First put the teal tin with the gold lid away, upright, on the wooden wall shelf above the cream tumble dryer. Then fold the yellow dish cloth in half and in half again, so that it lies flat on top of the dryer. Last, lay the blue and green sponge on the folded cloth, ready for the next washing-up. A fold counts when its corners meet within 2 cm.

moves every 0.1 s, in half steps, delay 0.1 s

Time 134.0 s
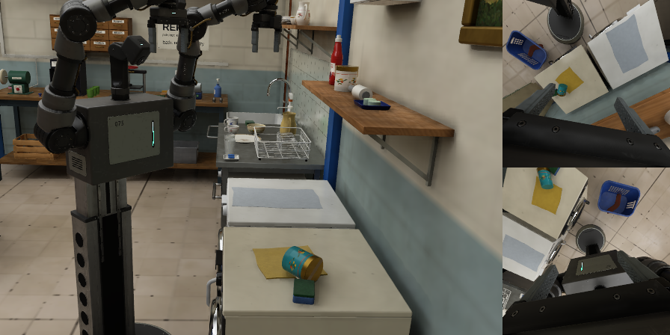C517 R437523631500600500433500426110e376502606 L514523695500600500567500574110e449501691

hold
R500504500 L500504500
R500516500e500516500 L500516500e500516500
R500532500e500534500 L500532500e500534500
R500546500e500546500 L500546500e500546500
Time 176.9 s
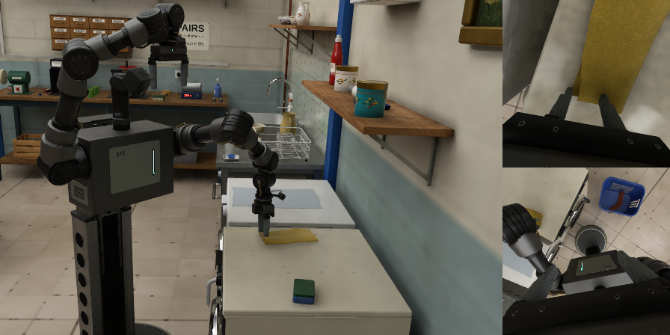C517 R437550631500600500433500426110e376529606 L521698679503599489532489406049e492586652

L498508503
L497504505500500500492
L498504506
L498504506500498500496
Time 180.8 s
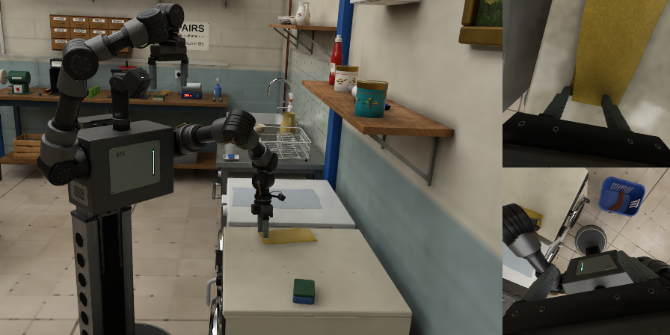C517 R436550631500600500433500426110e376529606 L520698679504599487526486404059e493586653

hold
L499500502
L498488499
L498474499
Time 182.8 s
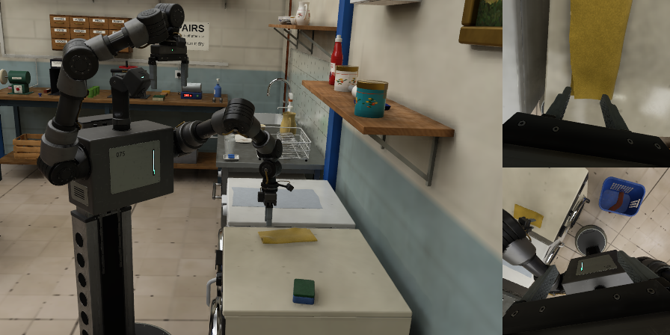C517 R437550631500600500433500426110e376529606 L527686682500599486498486401054e494576659

L538492511500542500496
L538492511501542498500
L537492513499540497500
L536490511499540497500
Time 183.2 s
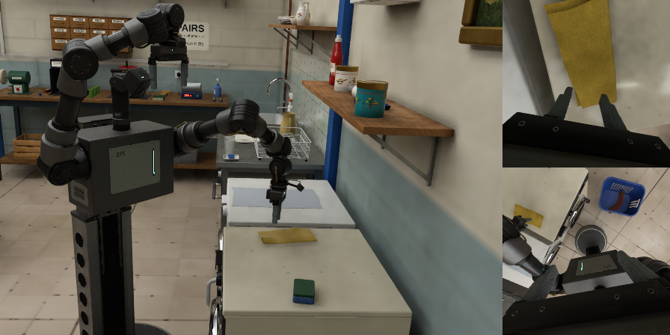C517 R437550631500600500433500426110e376529606 L535685684497599487470487406050e498578663

L536488511501540498496
L536488511501542498500
L535490509501542498500
L534490510502540497500
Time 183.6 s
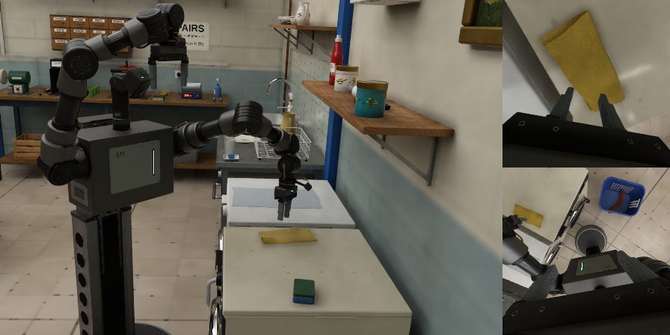C517 R437550631500600500433500426110e376529606 L542682687494599489444488418046e502580666

L534488510502540497496e513504516
L534486510501540498500
L534486510501540498500
L534488510504540498500
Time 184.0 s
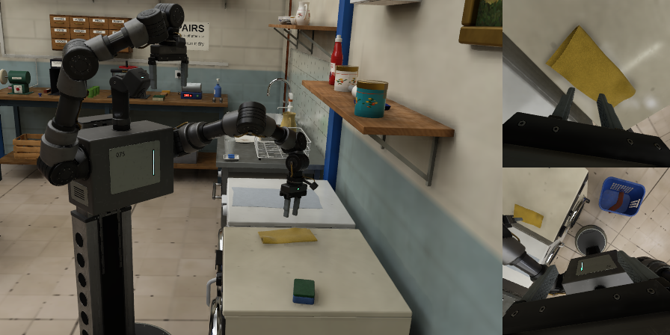C517 R437550631500600500433500426110e376529606 L549680689493599492423490437042e505581670

L534488510504540498496
L535488509501540498500
L535486509501540498500
L529488507501536498500
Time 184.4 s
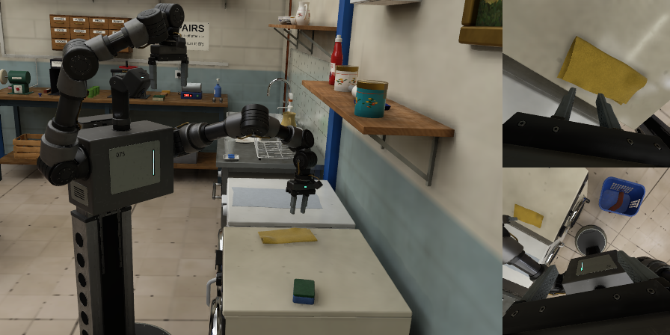C517 R437550631500600500433500426110e376529606 L556677690492600496408491461038e508583672

L522490507502530497500
L517494504501524498500
L512494503501516498503
L506496502500508500500
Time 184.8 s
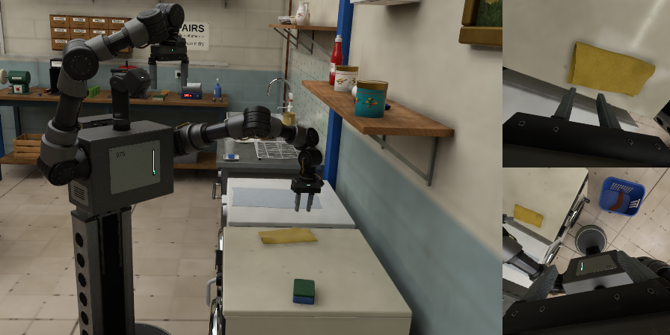C517 R437550631500600500433500426110e376529606 L560676692493600498403493478042e509584674

L502498501500502500494
hold
hold
hold
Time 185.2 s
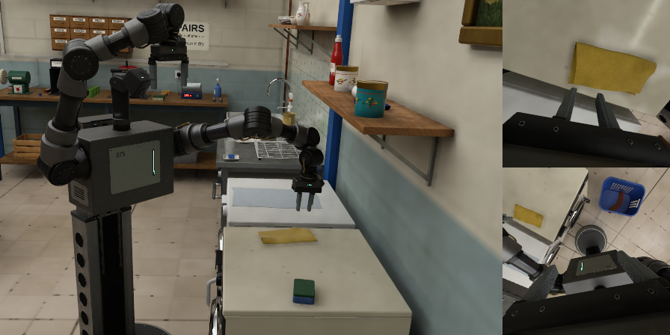C517 R437550631500600500433500426110e376529606 L560676692493600498403493479036e509584674

hold
L500500500
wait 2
L506512502499500502500
L513528502499500504504
L521548504499500509500
L527560503498500511500
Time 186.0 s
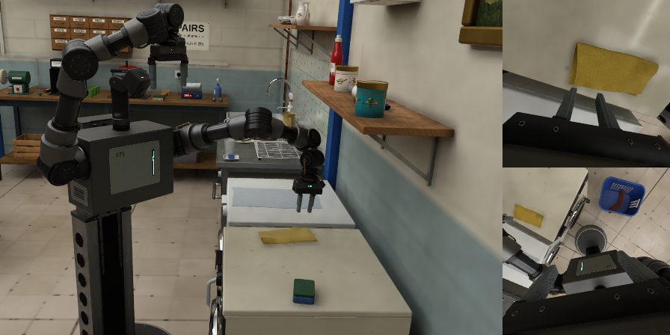C517 R436550631500600500433500426110e376529606 L562679692491600498403491479040e513589678

L526564505496498509497
L522562503497498508500
L513554502
L507546500
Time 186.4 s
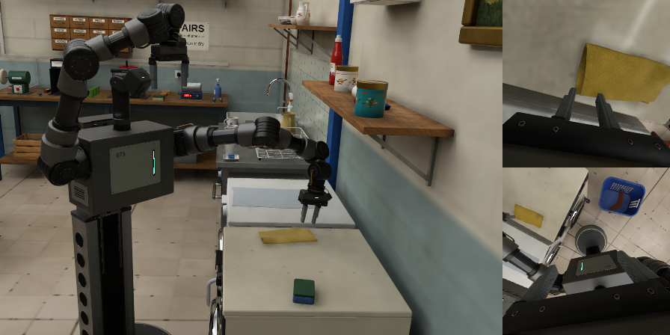C517 R437550631500600500433500426110e376529606 L567692693484599497404484478037e520600687

L501532498
L500522500
L500516500
L500516500500500500494
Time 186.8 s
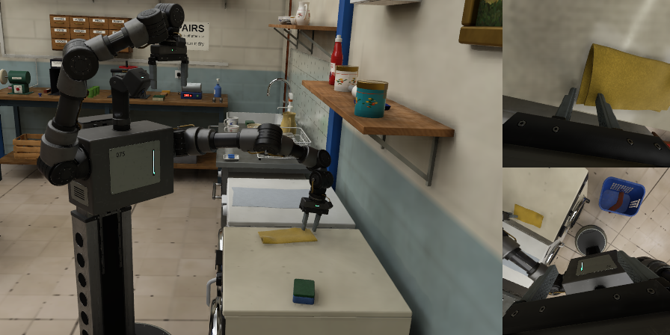C517 R437550631500600500433500426110e376529606 L567698693484599497404484478037e521603687

L496510499
L494508498499500502488
L491508499499500504500
L493506500498500506492
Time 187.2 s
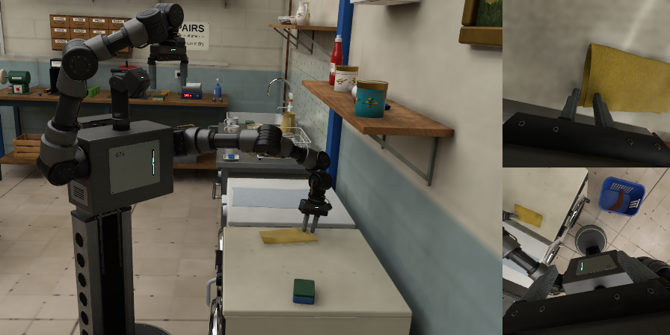C517 R436550631500600500433500426110e376529606 L566699692484599496404484478026e521604687

L491506499497500508500
L491506499497500508490
L489508498500500507500
L489508498500500507492
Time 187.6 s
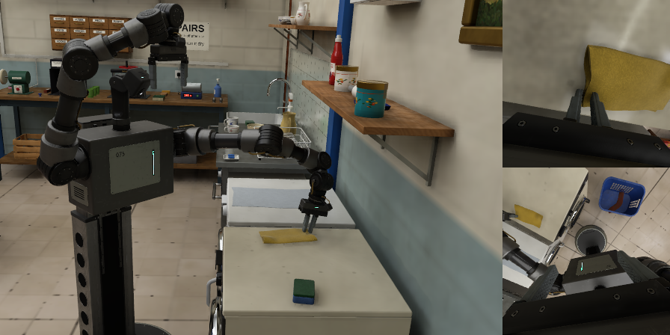C517 R436550631500600500433500426110e376529606 L565699692479598495405478479015e522605690

L491508496498500506500
L491510499498500506494
L491512499499500504494
L491512499501500503495
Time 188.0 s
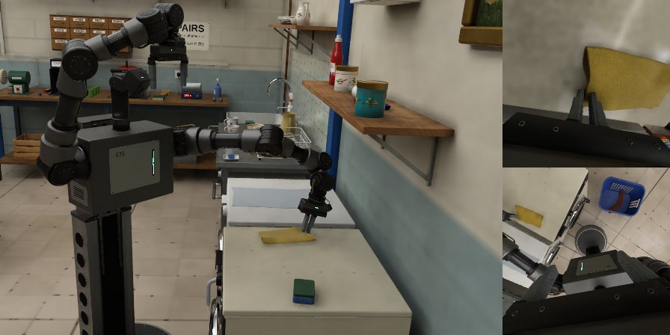C517 R436550631500600500433500426110e376529606 L563699692475597494406474479011e523606693

L491512499500500500495
L496508499501500498495
L497494501502500497500
L496478499503500492500e483462467
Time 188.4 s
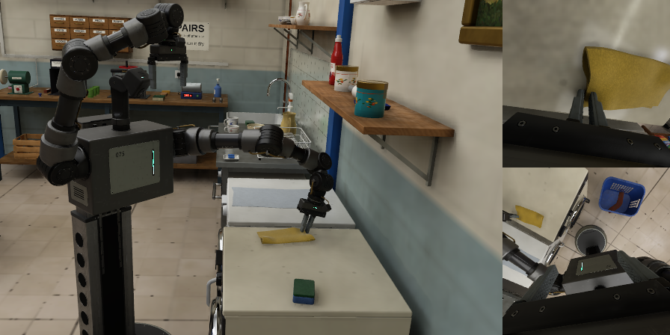C517 R436550631500600500433500426110e376529606 L562699692475597494406475479010e522605691

L492458497502500489500e473446454
L488442497504500486500
L478438493504500486500
L466442490503500488500
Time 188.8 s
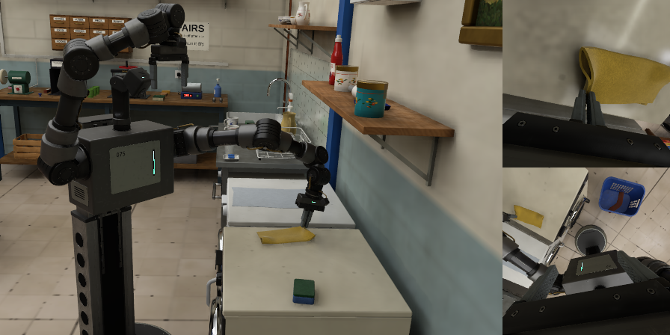C517 R437550631500600500433500426110e376529606 L561690691483598496404482478005e516594680

L457452489502500489500
L450458489502500489490
L446468488504500491500
L444478487504500491500
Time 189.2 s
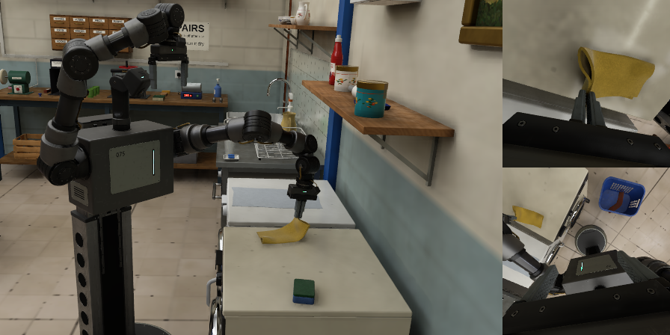C517 R437550631500600500433500426110e376529606 L552681689491600497403491478005e505585666

L451486487503500492500
L463490490502500494500
L482496495
L493500500501500498500
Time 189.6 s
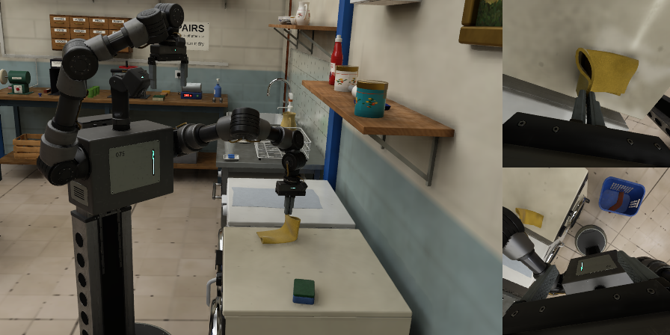C517 R436550631500600500433500426110e376529606 L543678687496600499403496478004e497583658

hold
hold
hold
L486502496
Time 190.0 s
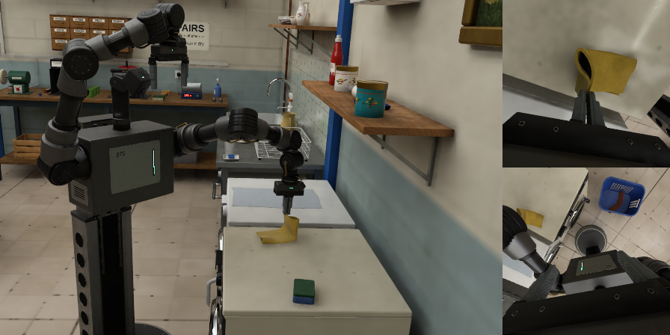C517 R437550631500600500433500426110e376529606 L543678687497600499403497478004e497583658

L469506492
L450510489
L441512485501498498500e461500465
L438516485e459502464
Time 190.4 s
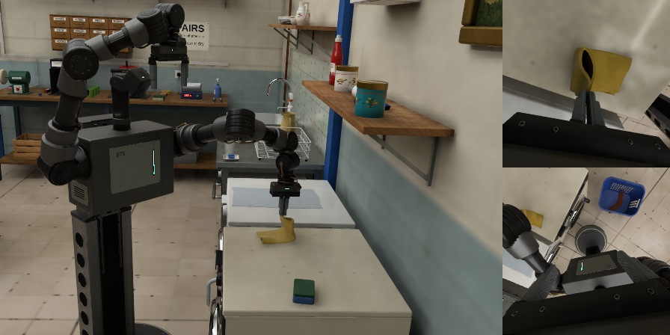C517 R437550631500600500433500426110e376529606 L536679685497600499403497478004e491584653

L439520487501498498500e461506465
L444528487501500498500
L450532489
L459534490501500498500
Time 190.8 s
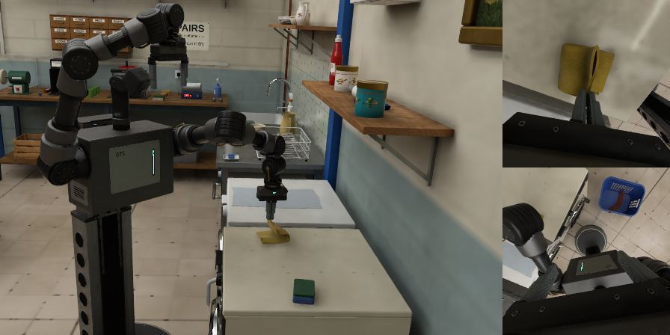C517 R436550631500600500433500426110e376529606 L524684682499600500403499477004e484586646

L468532494
L477530495
L482530495498498499500
L483528496
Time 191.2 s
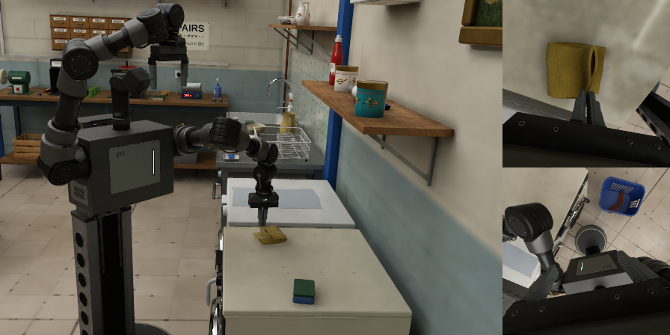C517 R436550631500600500433500426110e376529606 L518690681499600500403499477004e482591642

L485526497501500498514
L485516497
L484508495500500500525
L488500497
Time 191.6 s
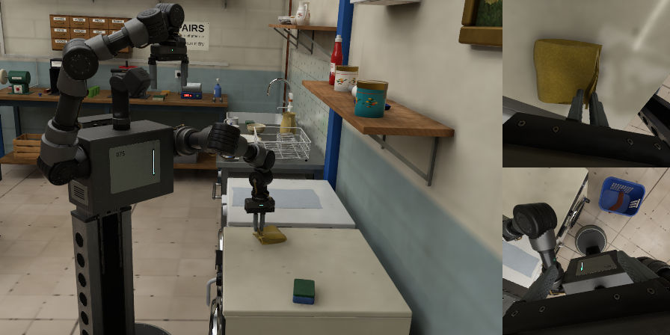C517 R437550631500600500433500426110e376529606 L515695680500600500403500476025e480594640

L488500497
L489500498
L489500498
hold
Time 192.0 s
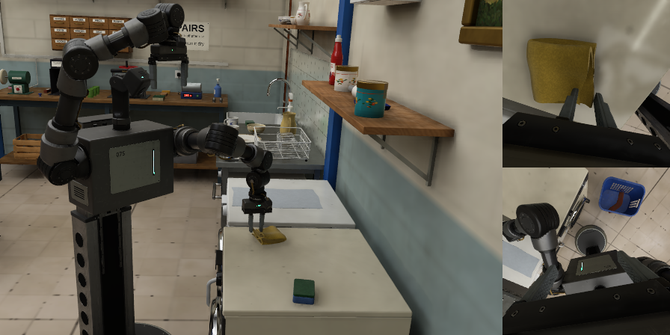C517 R437550631500600500433500426110e376529606 L513695680500600500403500476030e479594640

L498496499
L498482499
L497466501499500502505
L502454504497500505500
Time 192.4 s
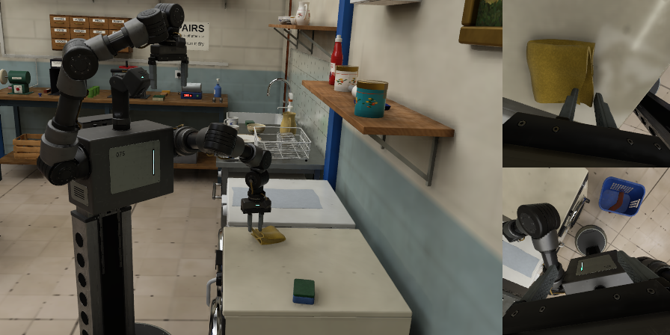C517 R437550631500600500433500426110e376529606 L512693679500600500403500476030e477591640

L516454513495498508524e529452536
L547468524490498512500
L573482531486498515527
L579478521492500512500
